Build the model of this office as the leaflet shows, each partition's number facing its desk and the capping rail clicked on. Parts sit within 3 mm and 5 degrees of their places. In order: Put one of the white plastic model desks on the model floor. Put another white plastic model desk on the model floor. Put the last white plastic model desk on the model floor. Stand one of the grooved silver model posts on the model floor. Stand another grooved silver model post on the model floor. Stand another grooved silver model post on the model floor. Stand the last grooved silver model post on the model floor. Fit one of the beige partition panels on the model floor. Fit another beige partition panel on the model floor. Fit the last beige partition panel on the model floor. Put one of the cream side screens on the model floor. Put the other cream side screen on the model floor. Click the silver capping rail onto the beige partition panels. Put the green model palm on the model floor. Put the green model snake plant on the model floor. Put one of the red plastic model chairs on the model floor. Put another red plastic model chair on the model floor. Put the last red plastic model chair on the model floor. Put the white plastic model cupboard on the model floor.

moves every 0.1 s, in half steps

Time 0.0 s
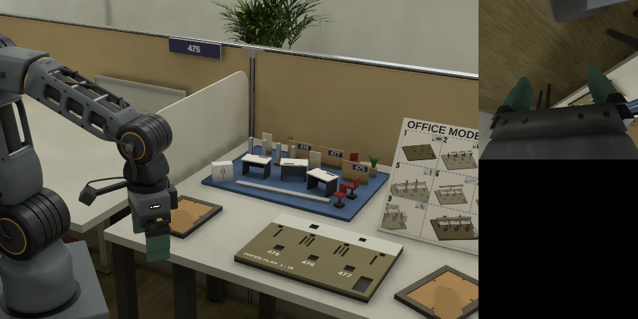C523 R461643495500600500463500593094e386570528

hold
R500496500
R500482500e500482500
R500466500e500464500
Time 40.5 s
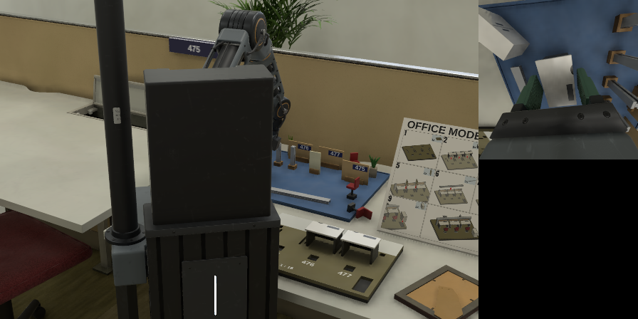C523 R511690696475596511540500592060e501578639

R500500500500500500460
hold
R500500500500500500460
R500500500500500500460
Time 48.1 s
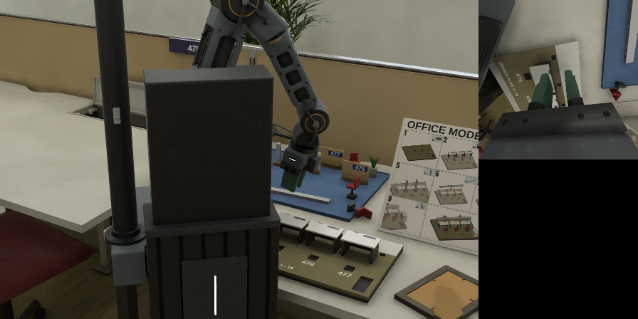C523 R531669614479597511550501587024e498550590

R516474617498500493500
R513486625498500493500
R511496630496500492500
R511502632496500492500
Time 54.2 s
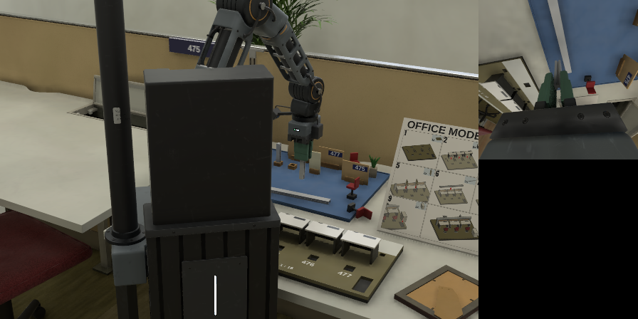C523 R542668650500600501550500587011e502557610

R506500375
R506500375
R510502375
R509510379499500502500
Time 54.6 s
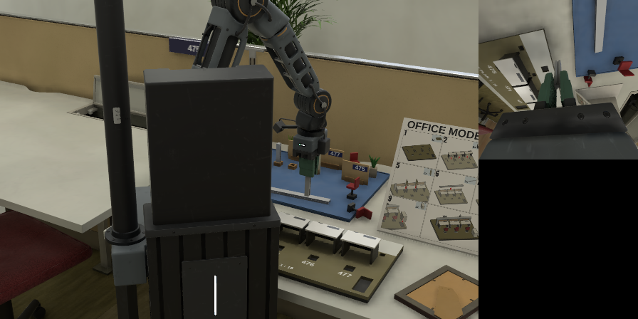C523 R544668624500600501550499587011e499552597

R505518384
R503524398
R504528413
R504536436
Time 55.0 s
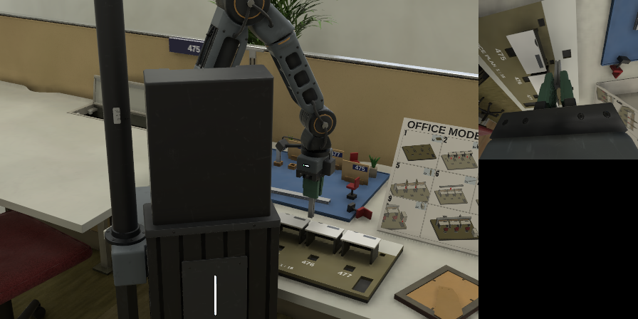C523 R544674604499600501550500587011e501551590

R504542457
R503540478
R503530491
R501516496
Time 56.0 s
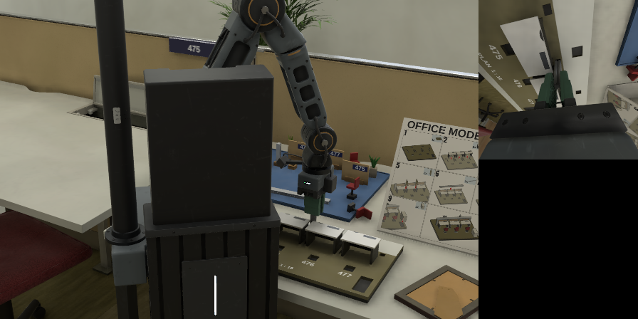C523 R545681599500600501550500587011e509555590

R500504500
R500508500
R500510500
R500510500
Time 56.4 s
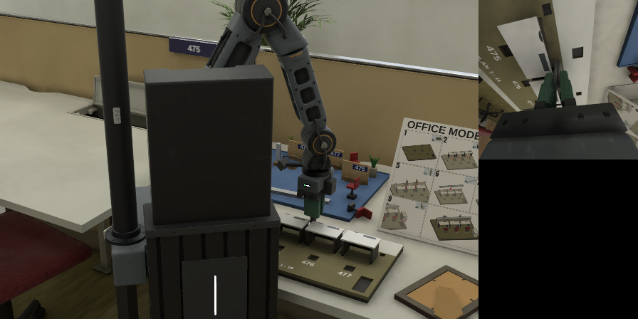C523 R545683599500600501550499587011e510555590

R498510499
R498508499
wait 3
R500502500500500500514
R500502500500500500513
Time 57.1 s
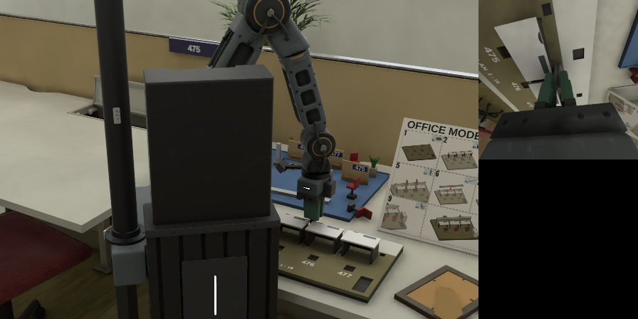C523 R545684599500600501550499587011e512556591

hold
hold
R500500500
hold
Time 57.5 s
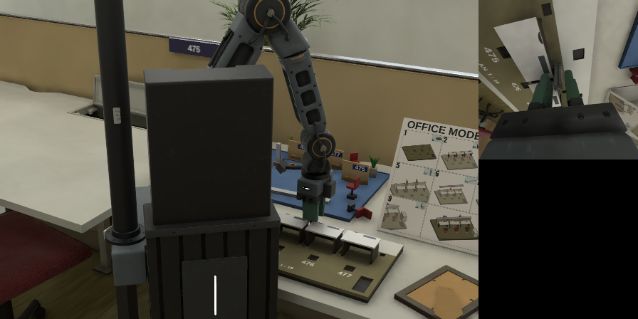C523 R545684599500600501550499587024e512556591

R500490500
R500476500
R500460506
R499450516
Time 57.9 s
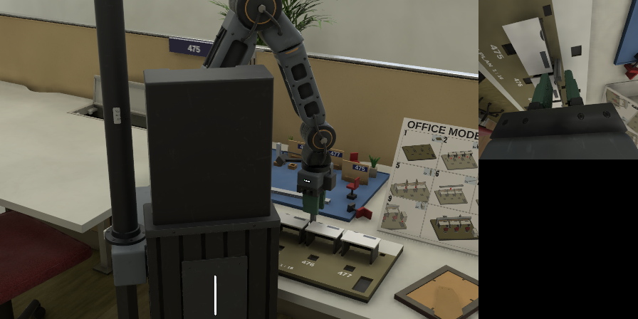C523 R545678600500600501550499587024e507554590

R497448535
R492454556
R490462581
R489470604
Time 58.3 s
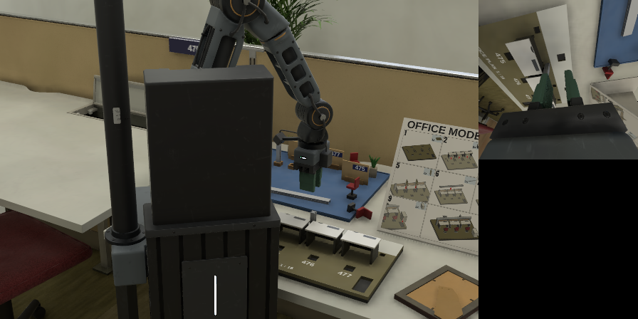C523 R543669613500600500550499587024e498551591

R487478622
R484486632
R482496631
R483504627
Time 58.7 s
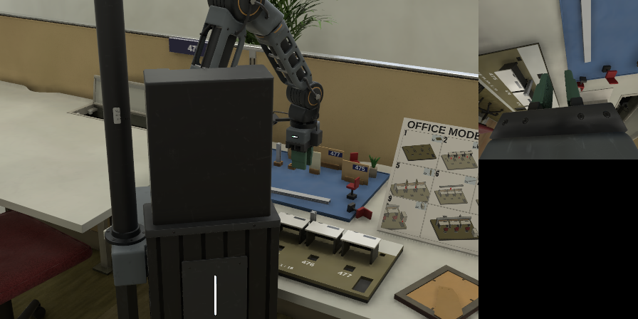C523 R539667640500600500550500587024e497552600

R482506625
R481502626
R480498628
R480496628500500500500
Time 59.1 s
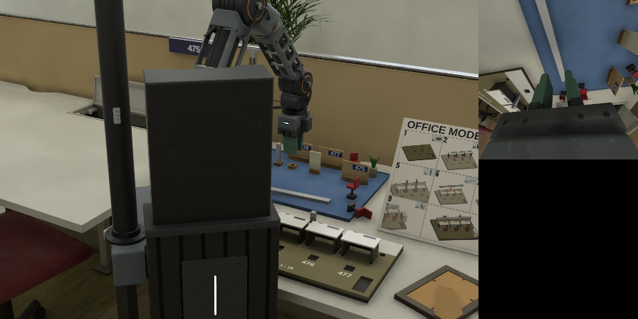C523 R535666666500600500550500587024e499557614

R482500629
R487508626
R490514623
R489514621
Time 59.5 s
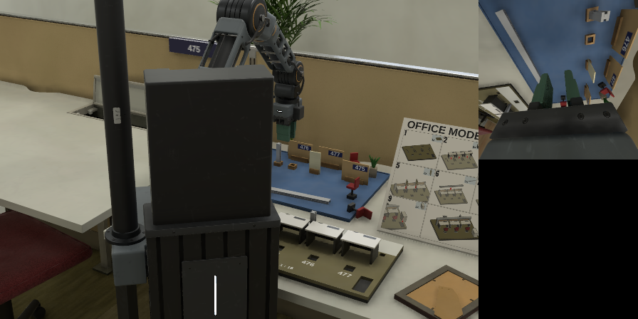C523 R532668692500600499550500587024e500567628

R485518613
R487526603
R489536583
R492542561
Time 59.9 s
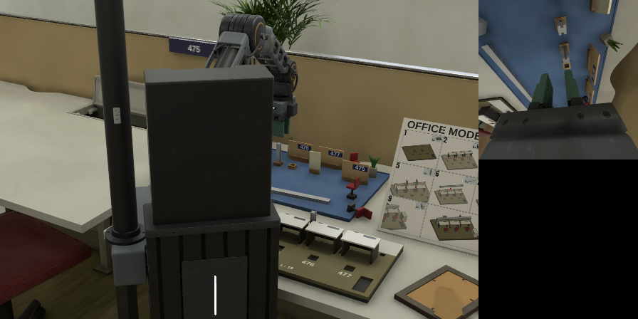C523 R530673711500600499550500587024e501581642

R496542537
R499536516
R501524504
R500512500
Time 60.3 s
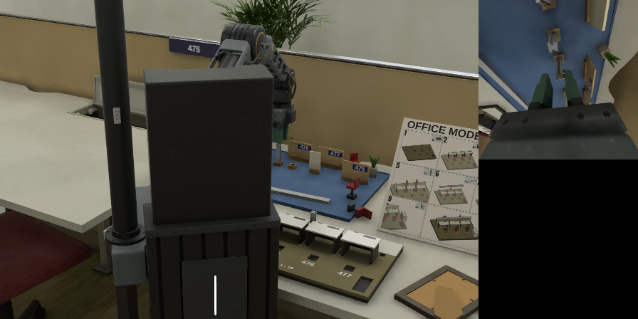C523 R529679715500600500550500587024e501587646

hold
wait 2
R499502502
R501506504
R499508504
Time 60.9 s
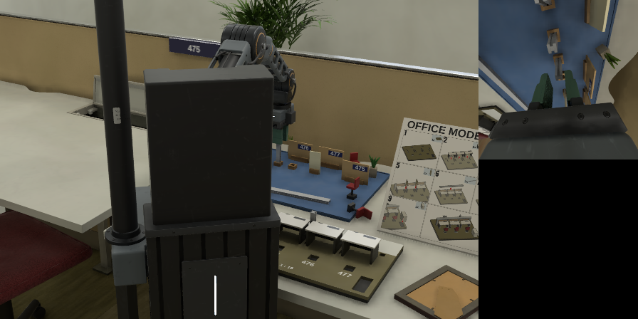C523 R529680715500600500550500587024e501588646

R499508502
R499508502
R499510502
R500510500
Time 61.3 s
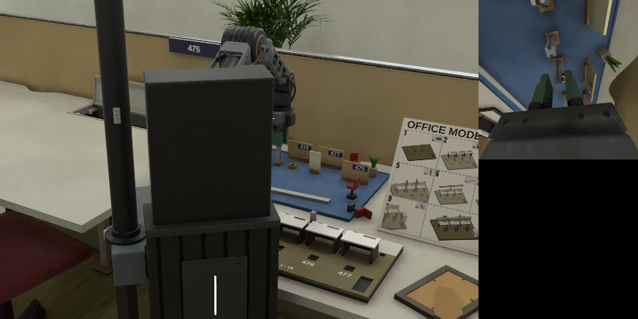C523 R529682715500600500550500587024e501589647

R498510499
R500510500
R500510500
R500508500
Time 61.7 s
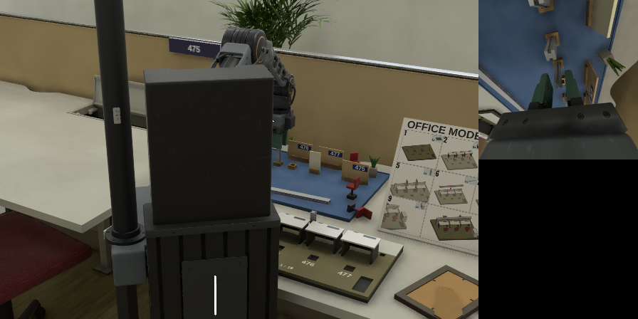C523 R529684715500600500550500587024e502590647

hold
hold
hold
R500500500500500500476
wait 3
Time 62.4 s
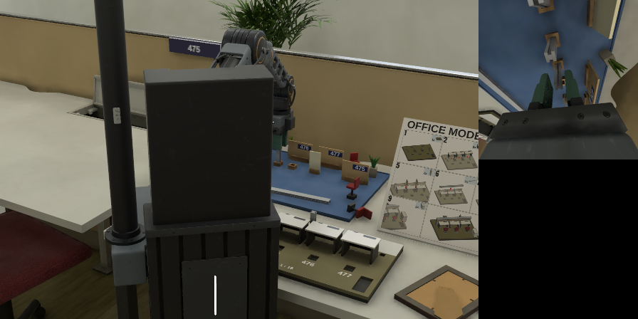C523 R529685715500600500550500587024e502591648

hold
hold
hold
hold
R500496500
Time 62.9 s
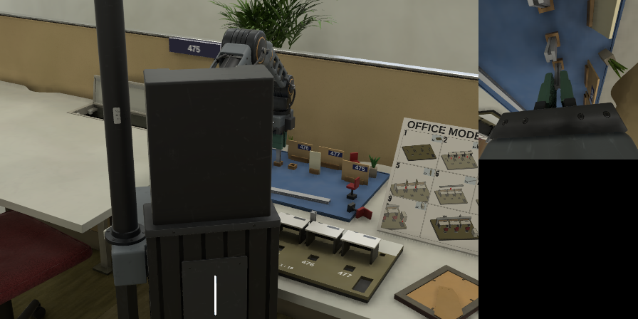C523 R529685715500600500550500587011e502591648

R503494499
R503490499
R501486498
R500480500
